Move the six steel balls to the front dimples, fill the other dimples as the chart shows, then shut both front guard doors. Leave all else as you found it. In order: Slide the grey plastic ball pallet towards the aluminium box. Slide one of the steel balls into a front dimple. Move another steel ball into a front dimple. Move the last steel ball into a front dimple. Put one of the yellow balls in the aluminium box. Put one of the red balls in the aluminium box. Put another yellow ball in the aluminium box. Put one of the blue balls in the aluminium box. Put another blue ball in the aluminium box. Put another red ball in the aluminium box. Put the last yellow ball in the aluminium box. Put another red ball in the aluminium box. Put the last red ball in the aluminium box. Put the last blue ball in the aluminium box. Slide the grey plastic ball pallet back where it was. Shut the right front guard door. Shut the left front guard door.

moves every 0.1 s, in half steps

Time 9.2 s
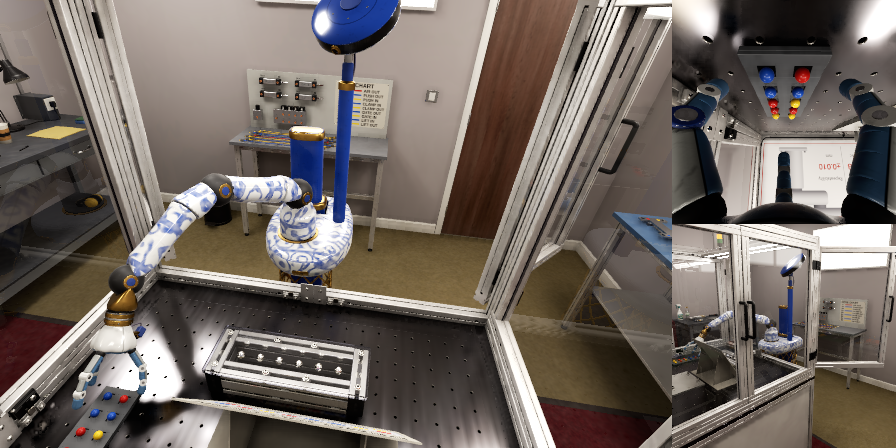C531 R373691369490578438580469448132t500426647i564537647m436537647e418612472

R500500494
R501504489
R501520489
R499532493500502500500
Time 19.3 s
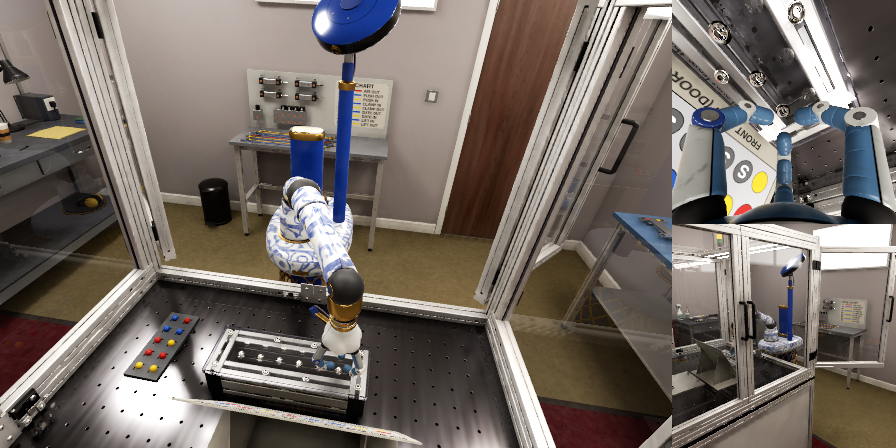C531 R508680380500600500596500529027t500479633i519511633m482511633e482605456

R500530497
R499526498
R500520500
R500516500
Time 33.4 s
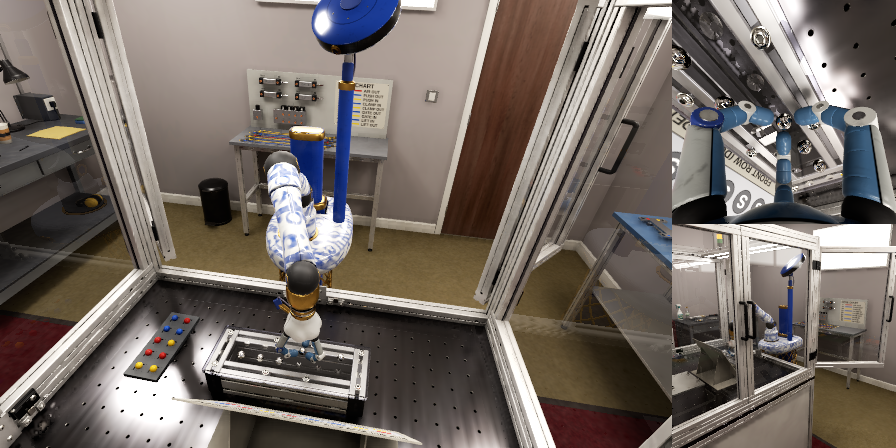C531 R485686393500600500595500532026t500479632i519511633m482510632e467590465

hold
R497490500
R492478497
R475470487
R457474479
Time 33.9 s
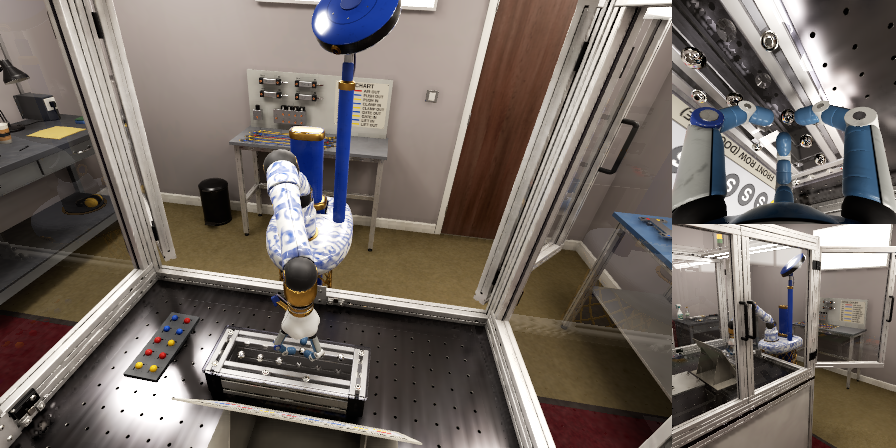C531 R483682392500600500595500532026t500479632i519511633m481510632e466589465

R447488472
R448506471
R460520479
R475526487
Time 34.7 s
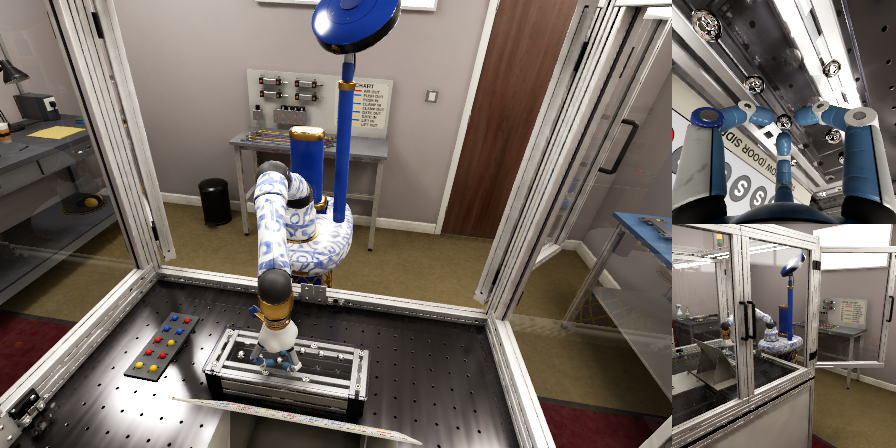C531 R471686385500600500595500532026t500479632i518511632m481510632e461595461

R500500500
hold
Rt500503500i498499500m502499500
Rt500506500i496498500m504498500
hold
Rt500504500i496498500m504498500
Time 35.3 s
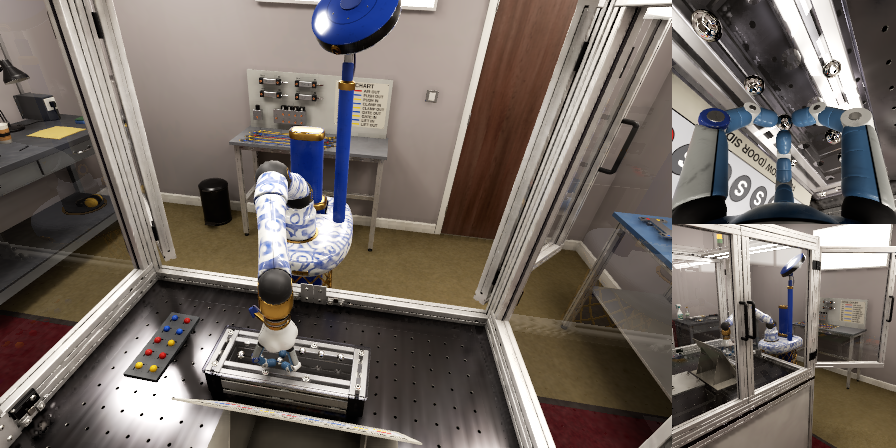C531 R471686385500600500595500532018t500484632i515509632m485509632e461595461

Rt500498500i496498500m504498500
Ri501500500m504498500
Ri501500500m504498500
Rm504498500
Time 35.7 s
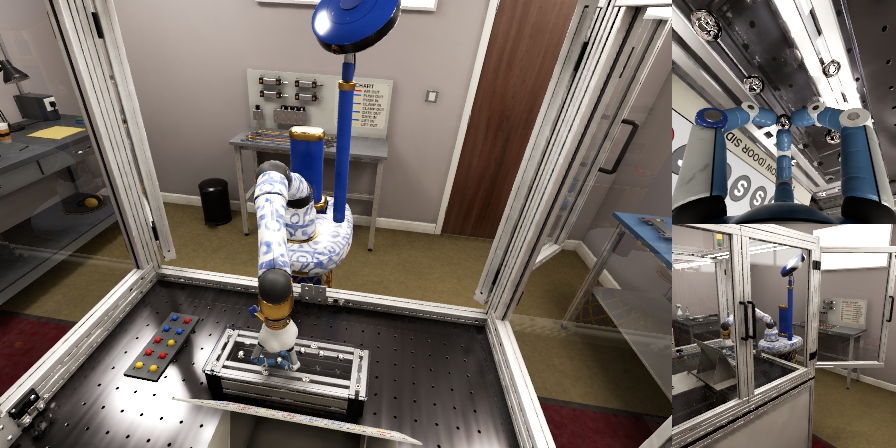C531 R471686385500600500595500532016t500482632i515508632m489507632e461595461

Rm500501500
Rt500502499i497498498m502499498
Rt500504498i494497496m504497496
Rt500503499i496498498m503498498
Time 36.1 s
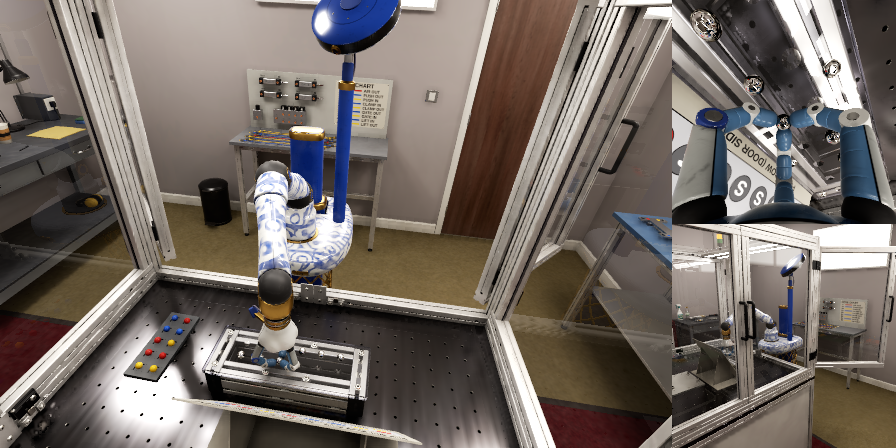C531 R471686385500600500595500532014t500483632i514508631m490506631e461595461

Rt500503499i496498498m503498498
R500494500m504498498
R500486503
R502478514
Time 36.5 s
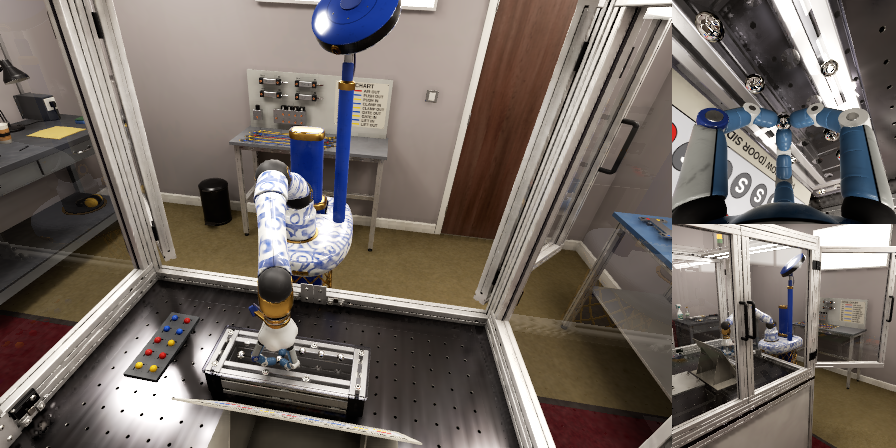C531 R471684386500600500595500532013t500483632i514508632m490506631e461595461

R505476527
R506486537
R507500539
R505512530
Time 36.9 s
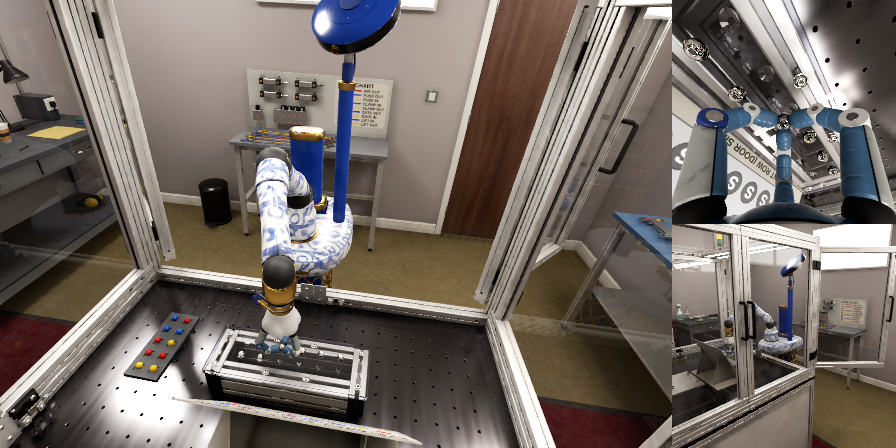C531 R473682393500600499595500532013t500483632i514508632m490506631e461588467

R503518519m503499498
R501518507
R500512503
R500506500
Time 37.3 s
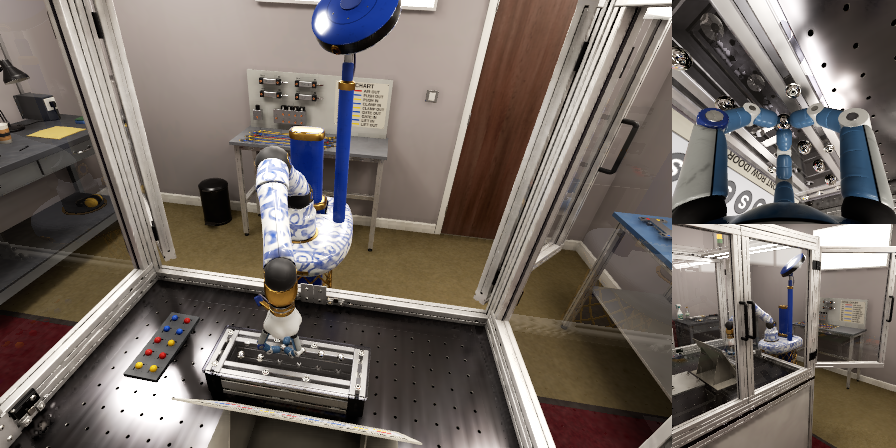C531 R473686395500600500595500532013t500483632i514508632m490506632e461588467

hold
hold
hold
Rt500501499i498499499m502499499
Rt500500499i499500500m501500500
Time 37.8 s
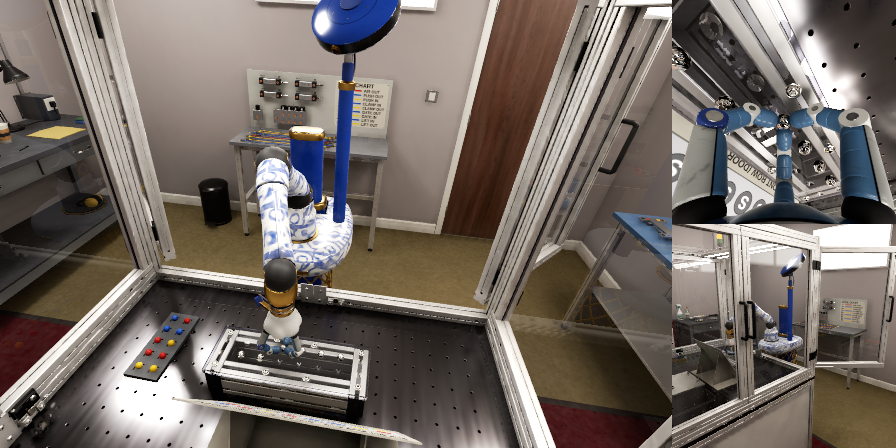C531 R473686395500600500595500532014t500483632i514508632m490506632e461588467

Rt500499500i501500500m499501500
Rt500498500i502501500m498501500
Rt500497500
Rt500497500i503501500m497501500
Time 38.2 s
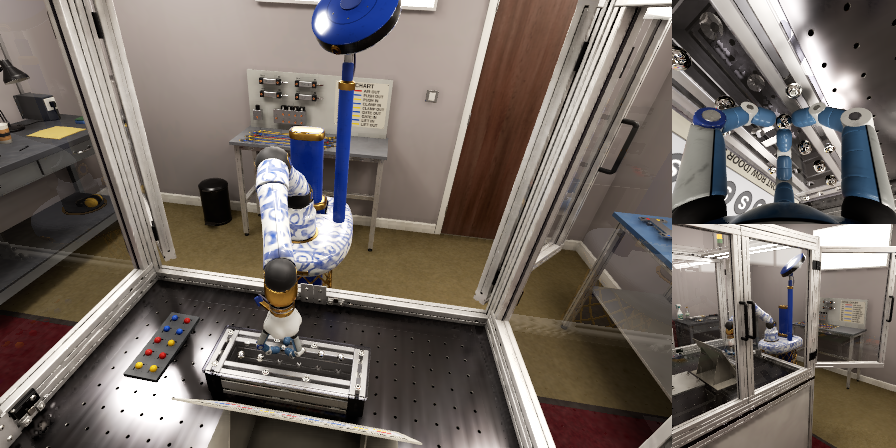C531 R473686395500600500595500532018t500481632i516509632m488507632e461588467

Ri503502500m497502500
Ri502501500m495503500
Rm495503500
Rt500499501m496502501
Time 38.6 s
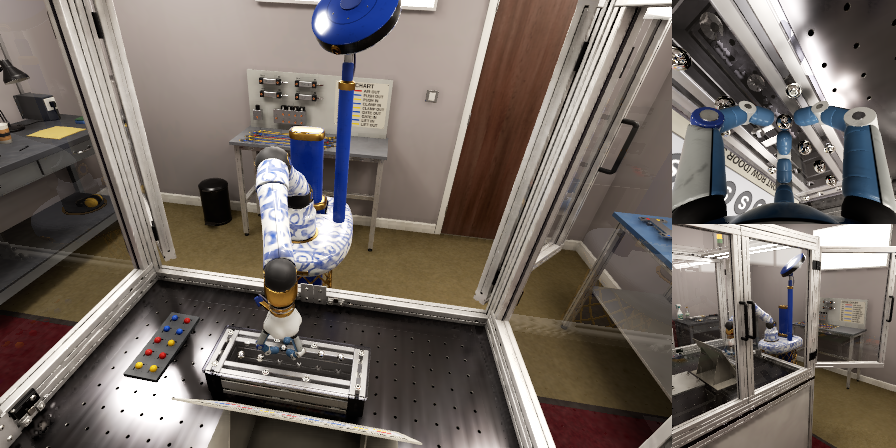C531 R473686395500600500595500532025t500479632i518510632m483510632e461588467

R500494500
R497482500
R486474493
R466472482
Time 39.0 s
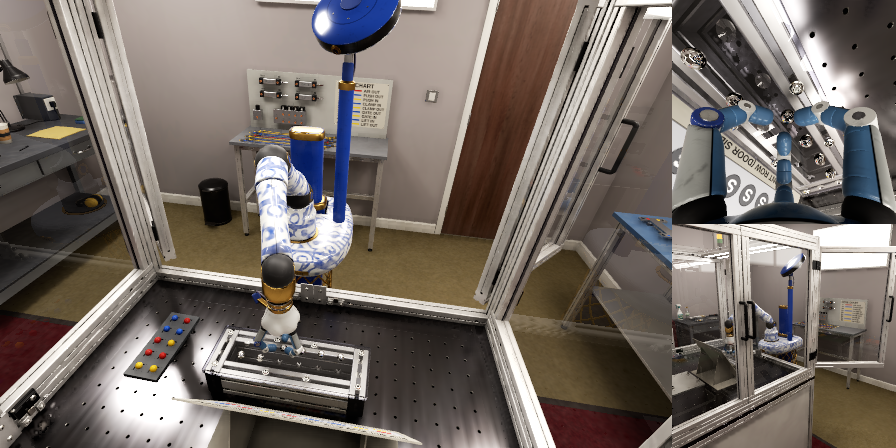C531 R471682394500600500595500532026t500478633i518510632m482511633e461587468

R451480474i501501501
R447498472
R452514476
R469526482
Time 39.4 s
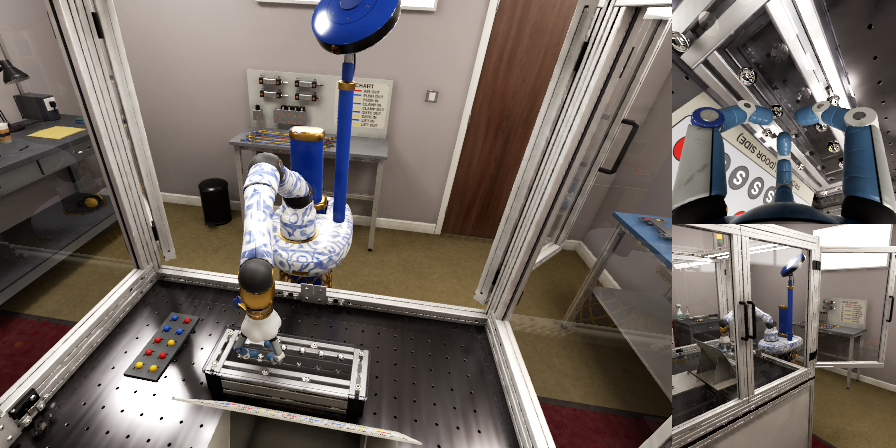C531 R460682388501600500595499532027t500478633i519511633m482511633e456591465

R484524490
R492518497
R497512500
hold
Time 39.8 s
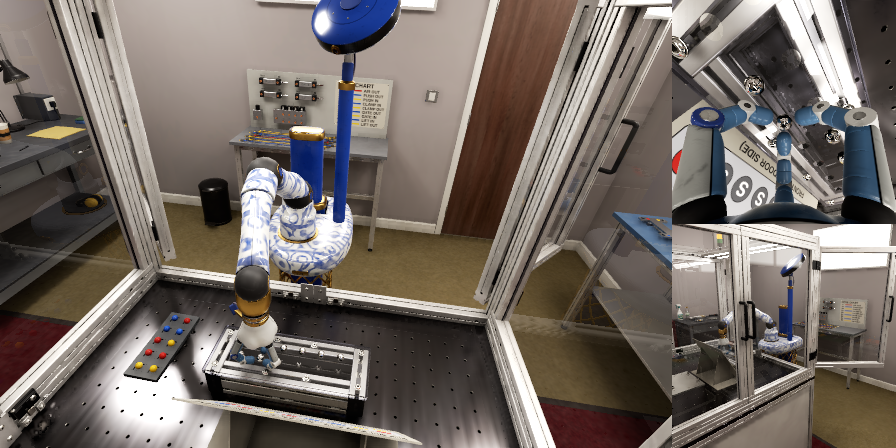C531 R459686387500600500595500532027t500478633i519511633m482510633e455594463

hold
Rt500503500i498498500m502499500
Rt500505500i496497500m504498500
Rt500505500
Rt500504500i496498500m504498500
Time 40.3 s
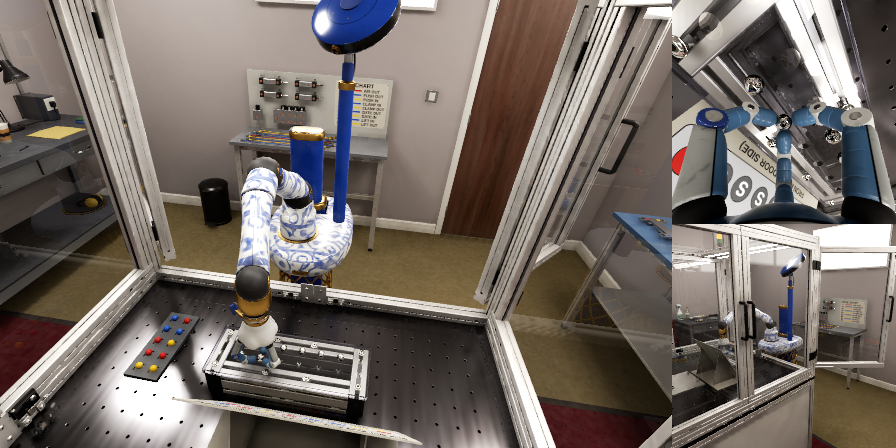C531 R459686387500600500595500532019t500483632i516509632m485509633e455594463

Rt500504500i496498500m504498500
Rt500498500i500501500m504497500
Rm504497500
Rt500500499i499500500m500500499
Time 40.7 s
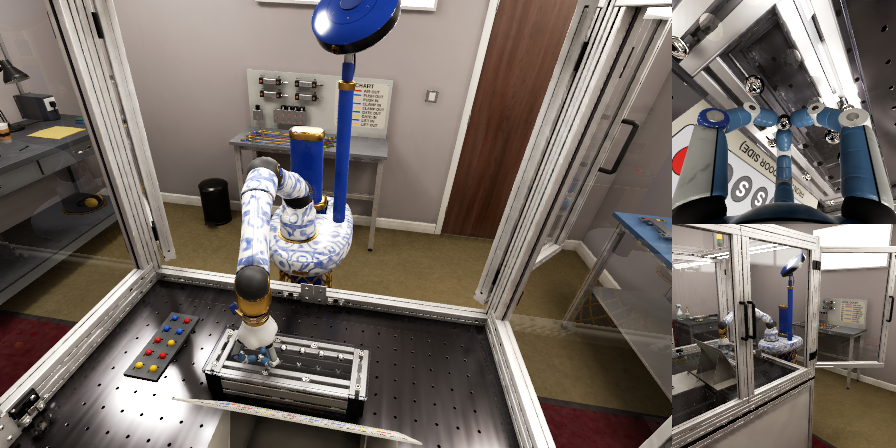C531 R459686387500600500595500532016t500482633i515509633m488506633e455594463

Rt500503499i496498498m502499498
Rt500506497i493496496m505498496
R500500500t500505498i495496497
R500494500
